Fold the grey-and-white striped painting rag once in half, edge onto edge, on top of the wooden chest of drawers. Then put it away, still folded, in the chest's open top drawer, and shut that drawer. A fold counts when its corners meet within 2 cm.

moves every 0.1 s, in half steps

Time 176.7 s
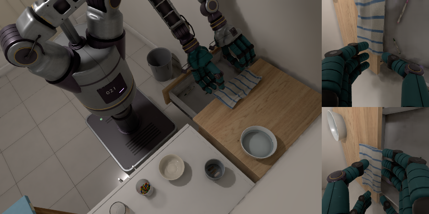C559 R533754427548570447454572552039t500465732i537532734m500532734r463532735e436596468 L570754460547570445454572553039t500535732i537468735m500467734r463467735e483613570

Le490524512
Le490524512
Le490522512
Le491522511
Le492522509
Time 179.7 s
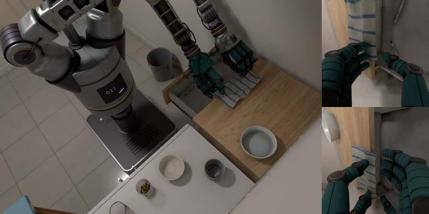C559 R534765425548569446454572552039t500465732i537532734m500532734r463532735e442604462 L571764458547569445455572552039t500535732i537468735m500467734r463467735e473642579

R497496501 L497496501
hold
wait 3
L498496503
hold
hold
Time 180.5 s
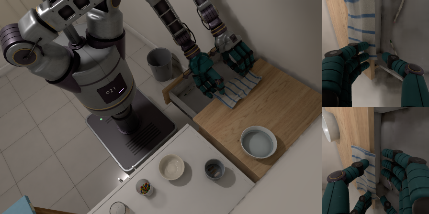C559 R534765425548569447454572552039t500465732i537532734m500532734r463532735e442604462 L571764459547569445455572552039t500535732i537468735m500467734r463467735e473642579

R497496501
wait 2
R497500501 L498500499
R497502501 L499502497
L502500494
L504498491
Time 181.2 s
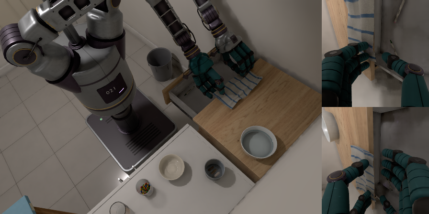C559 R534765426548569446454572552040t500464732i537532734m500532734r463532735e442604462 L572765458547569445455572552039t500535732i537467735m500467734r463467735e473642579

L504498491
L504498493
hold
L498496499
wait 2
R498496499t500505500i500496500m500496500r500495500 L497494501t500496500i500505500m500504500r500505500
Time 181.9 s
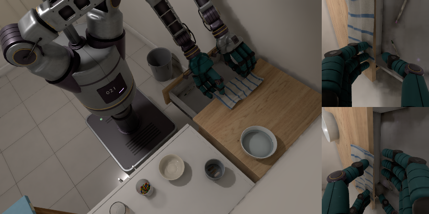C559 R534765426548569447454572552040t500464732i537532734m500532734r463532735e442604462 L573765457547569445455572552040t500535732i537467735m500467734r463467735e475643578

R499494497 L497492501t500495500m500505500
R499492497t500505500i500496500m500496500r500495500 L496492499i500505500r500505500
R498492499t500507500i500494500m500494500r500495500 L494492501t500494500i500507500m500507500r500507500
R499492497i500490500m500490500r500495500 L497492501m500510500r500505500
R499490497t500508500i500489500m500494500r500493500 L501490498t500493500i500508500m500507500r500507500
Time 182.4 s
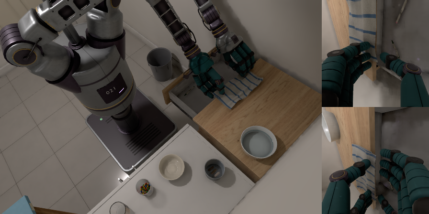C559 R534764425548569447454572552025t500471732i537525734m500525734r463525735e442603461 L573764457547569445455572552026t500528732i537473735m500474735r463475735e475642578

R501486496t500511500i500495500m500495500 L503484495t500490500m500506499r500505500
R499480497t500506500i500496500m500495500r500495500 L503478495t500495500i500506499m500507499r500505500
R498480499t500506499i500497500r500495500 L501476496t500495500i500506500m500506500r500505500
R497482501m500495500r500495500 L498480496t500496500i500506500m500505500r500505500
R497486501t500504499i500499500m500500499r500499500 L498484499t500498500i500501500m500500499r500501500
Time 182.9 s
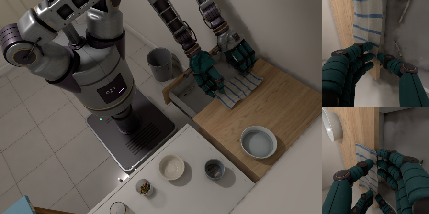C559 R535761425548570447454572552008t500480732i537516734m500517734r463517735e442600461 L574760456547569445455572552008t500520732i537483735m500483735r463483735e476638577

R498488499t500502500i500499500m500498500r500498500 Lt500495499i500502499m500502499r500503499
Rt500502499m500499500r500499499 L497492501500500500500t500499500m500501500r500501500
Rt500500501m500499501r500499500 Lt500497499i500503499m500502500r500503499
Rt500502500r500499500 Lt500495498i500504499m500503499r500503499
Rt500504498i500498499m500499499r500498499 Lt500498500i500502500m500502500r500502500
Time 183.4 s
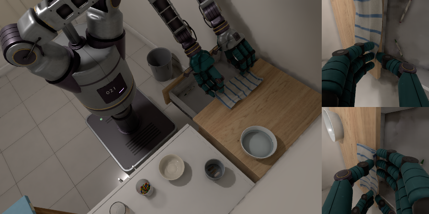C559 R535760424548570447454572552005t500482732i537516734m500516735r463516734e442599460 L574758456547569445454572552004t500517731i537485734m500484734r463485734e476636577

Rt500508497i500496499m500497499r500495499 Lt500497501i500503501m500503501r500504501
Li500503501
Rm500498499 Lt500497501i500504500m500504500r500505500
Ri500498500m500497499 Lt500495500i500505500m500506500r500506500
Rt500504499 Lt500494500i500505500m500507499
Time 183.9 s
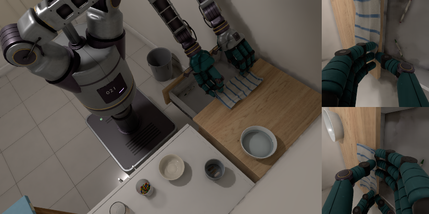C559 R535760424548569447454572552000t500487730i537512733m500516734r463511733e442599460 L574759456547569445455572552000t500514733i537490734m500486736r463491735e476636577

Rm500496499r500499500 Lt500498499i500505500m500503499r500504500
Lt500494497i500501499m500506497r500502499
Rt500504499i500499500m500495499 Lt500490496i500502499m500508497r500503499
Rr500499499 Lt500488495i500503498m500510497r500504498
Rt500504498m500494498
Rt500505498i500499500r500499500 Li500502499
Rr500499500
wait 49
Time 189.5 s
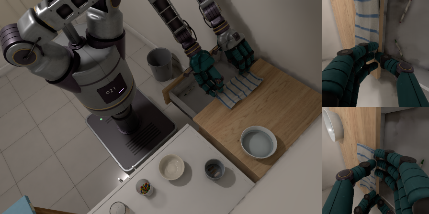C559 R535760424548570447454572552000t500488730i537509733m500516735r463509733e442599460 L574759456547569445455572552000t500513733i537496733m500485737r463498733e476636577

R501482496501500498500 L500482493
R507468490 L503468488e512484493
R510456485501498498500 L508456481e517472489
R513450480 L513450477t500491497i500499501m500509497r500499501e522464485
R517448478501500498500 L516448475t500490496r500499500
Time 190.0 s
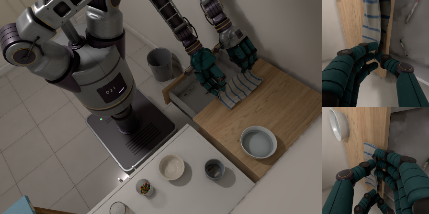C559 R537753422549569447455572552000t500488730i537509733m500516735r463509733e441593458 L575752453547569445455572552000t500513733i537497733m500486737r463498733e478631576

R518454476 L515454477t500489496m500510496
R522450474 L520450473t500489495i500501499r500501499
R521456471 L521454471r500501500
R525462466 L524462468e531476475
R529466467 L528466465
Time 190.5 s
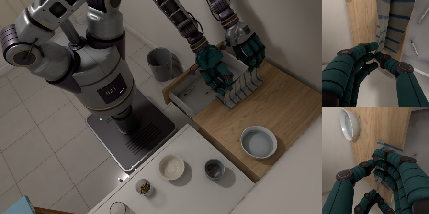C559 R544740414549570448455572553000t500488730i537509733m500516735r463509733e441585449 L582739445547569445454572552000t500512733i537497733m500485736r463498733e486621570

R530470465 L530470465
R530474462 L529474464
R531478460 L530478462e535496468
R532484462 L532484462
R532496462 L531494460
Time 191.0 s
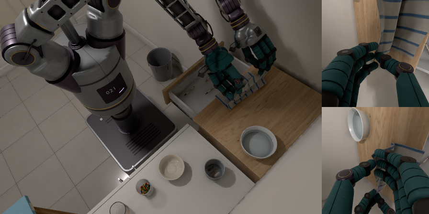C559 R553735404549570447455572553000t500488730i537509733m500516735r463509733e443584440 L591734435547570445454572552000t500512733i537497732m500485736r463499733e495617560

R531504460 L531502460
R529504464 L528504465e531524470
R523502472 L523502472e524526478
R511500483 L512498486e513520487
Le505510496
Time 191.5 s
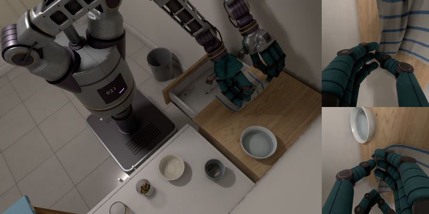C559 R561737395549570448455572553000t500488730i537509733m500516735r463509733e447589434 L599736426546570445454572553000t500512733i537497732m500485736r463499733e503620553

hold
hold
hold
hold
L497496501
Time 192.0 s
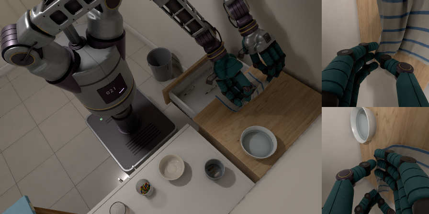C559 R561737395549569448455572553000t500488730i537509733m500516735r463509733e447589434 L599736426547569445454572552000t500512733i537497732m500485736r463499733e502621554

hold
L496496499
hold
hold
hold
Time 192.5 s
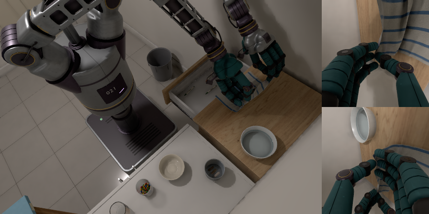C559 R561737395550569448455572553000t500488730i537509733m500516735r463509733e447589434 L599736426547569445455572552000t500512733i537497732m500485736r463499733e502621554

hold
hold
hold
hold
hold
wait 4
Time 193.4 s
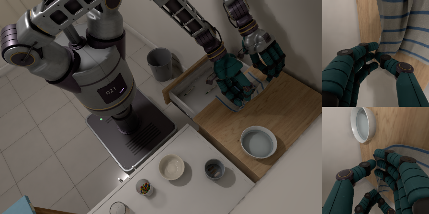C559 R561737395550569448455572553000t500488730i537509733m500516735r463509733e447589434 L599736426547569445455572552000t500512733i537497732m500485736r463499733e502621554

hold
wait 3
R490480508 L491478506
R483462515 L487460513
R476448522 L479450517
R476448522 L478448519e484442502
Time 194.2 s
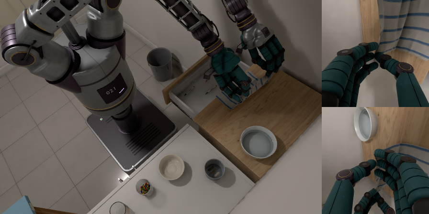C559 R557729399550569448455572553000t500488730i537509733m500517735r463509733e444583436 L596728429547569446455572552000t500512733i537497732m500485736r463499733e500613555

R476448522 L478450519e482440502
R479450522 L481452518e483436496
R487462513 L485462512
R496478502 L494478501
R509506487 L507508486
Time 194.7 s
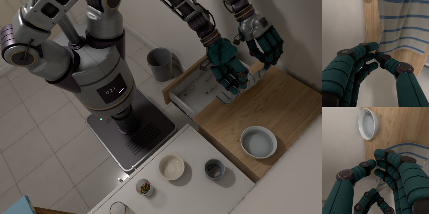C559 R555720402550569448455572553000t500488730i537509733m500517735r463509733e439574436 L593720432547569446455572552000t500512733i537497732m500485736r463499733e495601556

R518532476 L518532476
R523546469 L523542472e534560484
R523542472 L520540473e530562486
R520536473 L518538476e529562485
R519536474 L518536473e528560483
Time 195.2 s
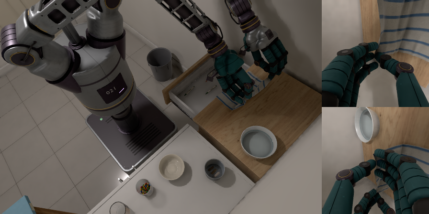C559 R561732394549569447455572553000t500488730i537509733m500516735r463509733e445585433 L600732425546570445454572553000t500512733i537497732m500485736r463499733e503613552

R518534476 L519532474e527556482
R516530479 L516528479e521548483
R508516488 L507514490e512530489
L498502499
hold
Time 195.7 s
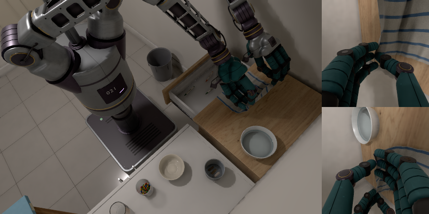C559 R565738391549569447455572553000t500488730i537509733m500516735r463509733e449592431 L603737421547569445455572552000t500512733i537497732m500485736r463499733e507622549

hold
R498498499
L498498499
hold
L497496498
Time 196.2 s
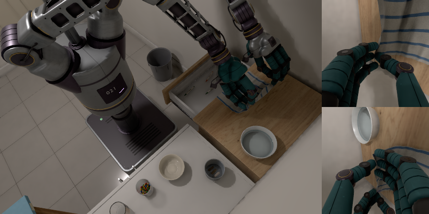C559 R565738391549569448455572553000t500488730i537509733m500517735r463509733e449592431 L603737421547569445455572552000t500512733i537497732m500485736r463499733e507622549

hold
R496496499
L497496501
hold
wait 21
R487494513 L486494510
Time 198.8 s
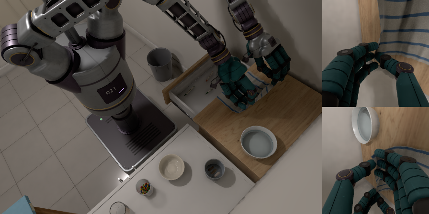C559 R564738391549569448455572553000t500489730i537509733m500516735r463509733e449592431 L603737421547569445455572552000t500512733i537497732m500485736r463499733e507622549

R474492526 L476492522
R467488536 L469490532
R464490536 L468492534e479498525
R467496536 L469498532500500500500
R468504534 L469504532
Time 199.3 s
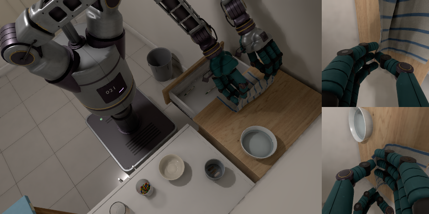C559 R556737400550569448455572553000t500489730i537509733m500516735r463509733e445587438 L595737430547569446455572553000t500512733i537497732m500485736r463499733e500621556

R467510536 L469510532
R466512533 L467512531e479510522
R470510531 L471512529e477512523
R472510525 L475510524
R484502513 L484502513
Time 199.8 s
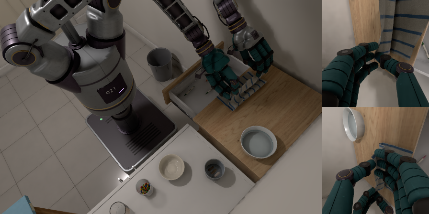C559 R549741409550569448455572553000t500489730i537509733m500516735r463509733e443587446 L589740438547569446455572552000t500512733i537497732m500485736r463499733e493625564

R492498504
hold
R498498499
hold
hold
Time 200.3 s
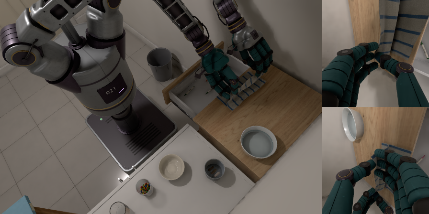C559 R549741409550569448455572553000t500489730i537509733m500516735r463509733e443588446 L589741438547569446454572552000t500512733i537497732m500485736r463499733e492624564

hold
R497496501 L496494499
hold
hold
hold
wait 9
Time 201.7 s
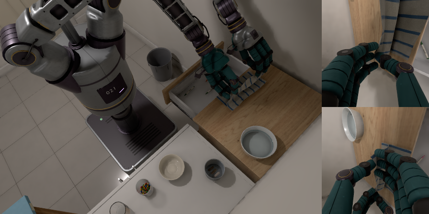C559 R549741409549569448455572553000t500489730i537509733m500516735r463509733e443588446 L588740438547569446454572552000t500512733i537497732m500485736r463499733e492624564

hold
hold
hold
hold
hold
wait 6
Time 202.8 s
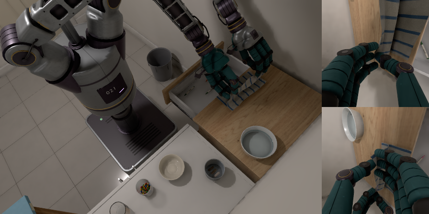C559 R549741409549569448455572553000t500489730i537509733m500516735r463509733e443588446 L588740438547569446454572552000t500512733i537497732m500485736r463499733e492624564

hold
hold
hold
hold
hold
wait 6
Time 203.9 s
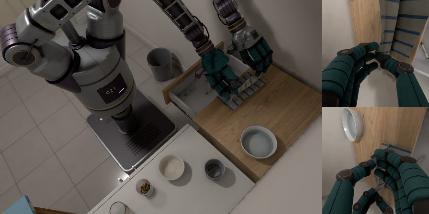C559 R549741409549569448455572553000t500489730i537509733m500516735r463509733e443588446 L588740438547569446454572552000t500512733i537497732m500485736r463499733e492624564

hold
hold
hold
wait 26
R503486492 L502486494
R510476485 L508478488
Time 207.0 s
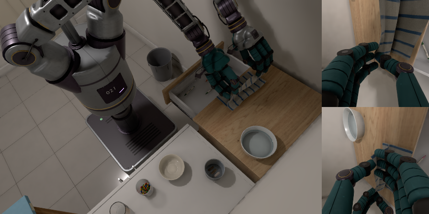C559 R550740408550569447455572553000t500489730i537509733m500516735r463509733e443587445 L589739437547569445455572552000t500512733i537497732m500485736r463499733e493623564

R516470479 L511472483
R518470476 L512470482
R521472471 L518470476e526480472
R525474466 L523474469e528484468
R531478463 L529480464e534490463
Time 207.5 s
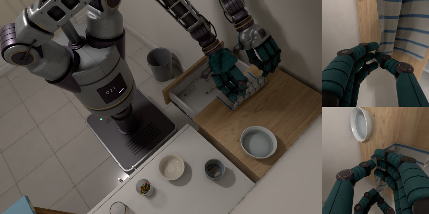C559 R556733401549569448455572553000t500489730i537509733m500516735r463509733e444584438 L594733431547569445454572552000t500512733i537497732m500485736r463499733e498617558

R532484459 L531484460e536496459
R535490458 L533490457
R532506459 L531504460
R532516462 L530514462e534532463
R530524465 L528524465e531544468
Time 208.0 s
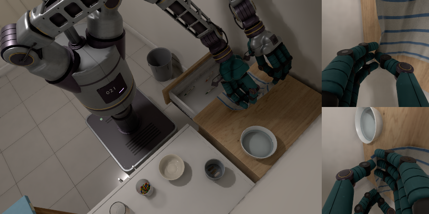C559 R566734390549570447455572553000t500489730i537509733m500516735r463509733e448589429 L604734420547570446454572553000t500512733i537497732m500485736r463499733e507617547

R525532469 L525530469e530552469
R523534469 L523534472
R516540475 L517540478
R510550485 L507548486e513564484
R499548502 L497546501e502566501
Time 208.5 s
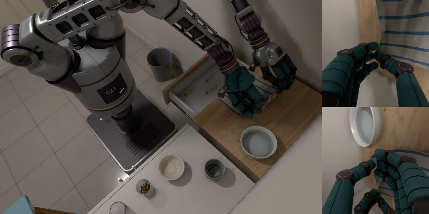C559 R572748382548570447455571553000t500489730i537509733m500516735r463509733e453602424 L610747413546570446454571553000t500512733i537497732m500485736r463499733e514628540

R483544515e505532511 L485544516e490560515
R473522530e502518533 L474522528e479542529
R460518539 L462516540e473528537
R457510544 L459508545e471516541
R460498543 L460500543e469508540
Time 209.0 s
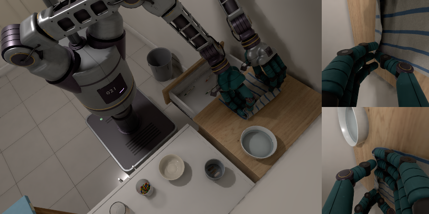C559 R566753390550569448456572553000t500489730i537509733m500516735r463509733e452604433 L604752421548569446455572552000t500512733i537497732m500485736r463499733e507638549

R456502545 L456502541
R464492544 L462494540
R457502544 L458504542
R458498542 L461500541e468496534
R460496543 L461498541
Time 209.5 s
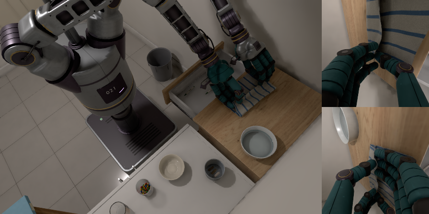C559 R554754403550569448455572553000t500489730i537509733m500516735r463509733e449600443 L592753434548569446455572552000t500512733i537497732m500485736r463499733e497639560

R461498541 L462498540
R464502536 L464500534
R469500532 L469500532
R471500529 L472500527e483490515
R475500524 L476500525e484494513
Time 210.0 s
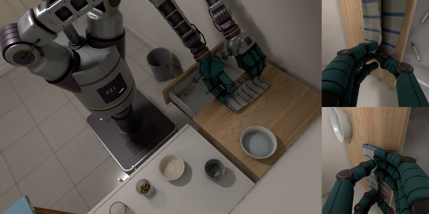C559 R546755412550569448455572553000t500489730i537509733m500516735r463509733e445598451 L584754443548569446455572552000t500512733i537497732m500485736r463499733e488637568

R480500520 L478500519
R485496516 L483498515
R487500508 L489500510
R493498503
hold
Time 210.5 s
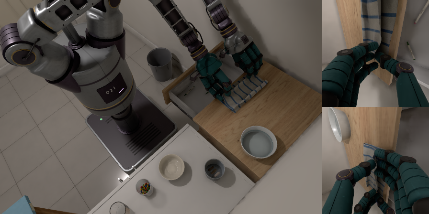C559 R543755415550569447455572553000t500489730i537509733m500516735r463509733e444598454 L582755446547569446455572552000t500512733i537497732m500485736r463499733e485637571

hold
hold
hold
hold
hold
L497496501
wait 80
R498488499 L498488499
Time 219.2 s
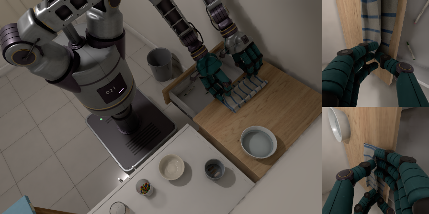C559 R543755415549569448455572553000t500489730i537509733m500516735r463509733e444597454 L582755446547569446454572552000t500512733i537497732m500485736r463499733e486636571

R498480499 L498482499r500499500
R498482499t500500499i500502500m500496498r500502500 Lt500495497i500496501m500507497r500495501
Rt500494501i500507501m500500499r500507501 Lt500503499i500489502m500500498r500487502
Rt500489502i500510501m500503499r500511502 Lt500509499i500485502m500496498r500483501
R497498501t500489502m500504500 Lt500510500i500487502m500495499r500486501
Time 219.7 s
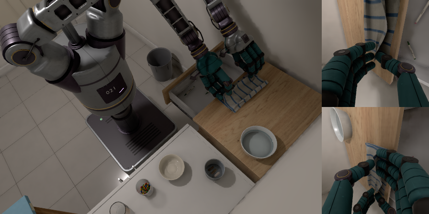C559 R543753415549569448455572553007t500482731i537517734m500517734r463516734e444595453 L582753446547569446454572552004t500517732i537485734m500483734r463486734e486634570

Lt500509500i500492501
Rt500497500 Lt500504500i500497500
hold
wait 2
R491496506 L492496504
R487496513 L485496512
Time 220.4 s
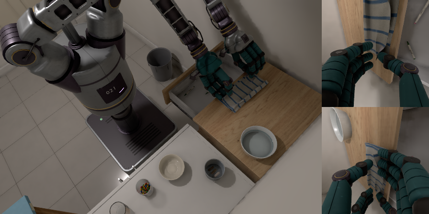C559 R542753416550569448455572553014t500478732i537519734m500520735r463520735e444595453 L581753446547570446454572553014t500522732i537481735m500480735r463480735e485634571

R481496518 L480494520
R477496523 L477496523e480498516
R475496527 L476496525
R476494525 L476496525
R477490521 L479490522
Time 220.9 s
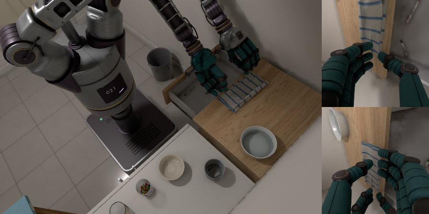C559 R537753422550569448455572553014t500478732i537519734m500520735r463520735e441594458 L576753452547569446455572552014t500522732i537481735m500480735r463480735e479633575

R481484518 L481486518
R486474515 L484476513
R490470508 L488470507
R493480503 L493478503
L497492501
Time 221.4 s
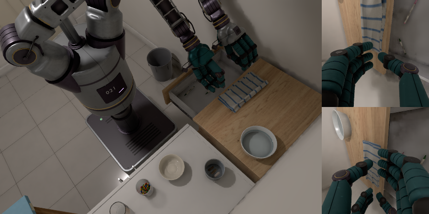C559 R534748425550569448455572553014t500478732i537519734m500520735r463520735e438589459 L573748455547569446454572552014t500522732i537481735m500480735r463480735e476626577

hold
R497496501
R498494499502500501500t500497500i500503500m500503500r500503500 L498494499502500501500t500503500i500497500m500498500r500497500
R503490492509500508500t500491500i500509500m500509500r500509500 L501490491509500508500t500508500i500492500m500492500r500492500e541452467
R508488484518500517500t500489500i500511500m500511500r500511500 L505488484517500514500t500510500i500489500m500490500r500490500e578400429
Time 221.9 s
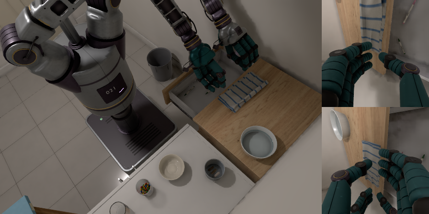C559 R535748425548572449453570554019t500475732i537522734m500523735r463523735e439587455 L573748455546572447453570554018t500525732i537478735m500478735r463478735e479623574

R513486477525500521500m500508500 L510484478521500519500r500492500e595372400
R514484475525500521500 L514482478523500520500e589370386
R512486479525500521500 L511484483525500521500t500502500e581388381
R512486482526500522500 L511484483526502519500e570412386
R515488481526500522500 L512484482525502521500e558452409
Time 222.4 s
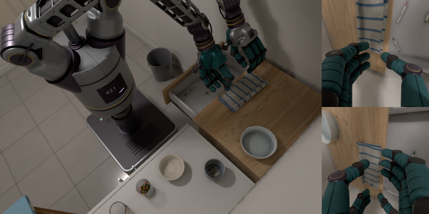C559 R538745420530590468441544568036t500467732i537531734m500531735r463531735e445581422 L577745451531588465442547567034t500533732i537469735m500470735r463470735e499595549

R515492477526500522500 L512490479525500521500e551492430
R516498475526500522500 L512496474525500521500e552520439
R520504473526500519500 L519502472523500520500e556534436
R523514469526500519500 L521510468523500520500
R524520468527500520500 L522516467524500518500
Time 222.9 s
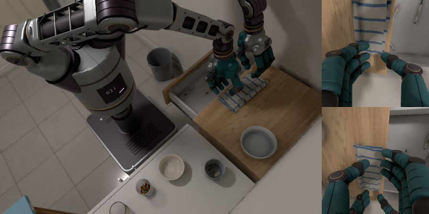C559 R543747414510599489435515574036t500466732i537531734m500531735r463531735e449594390 L582747444512598485435520574034t500533732i537469735m500470735r463470735e512597532

R524522468526500519500 L525518466524500518500
R523522469524500518500 L523518469522500517500
R512514482517500511500 L510512481515500510500
L502502494
hold
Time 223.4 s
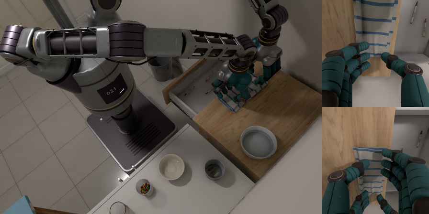C559 R547751410498600504434496575036t500466732i537531734m500531735r463531735e452613379 L586751439501600498434502575034t500533732i537469735m500470735r463470735e522607515

L494494501
L497498501
hold
R498498499
R499498502 L501498503
